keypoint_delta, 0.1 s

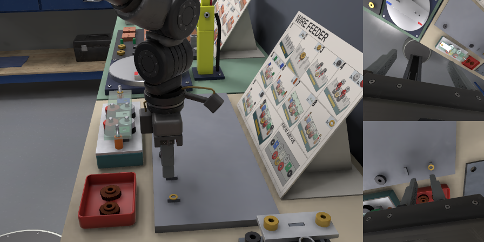R -33 421 621, 0 100 0, 11 0 -99, 28. L -175 57 1118, 0 100 0, 38 0 -93, 110. Camera 504, -1 47 88, 100 2 0

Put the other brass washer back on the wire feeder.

R507523481502500500501500500 L500500500
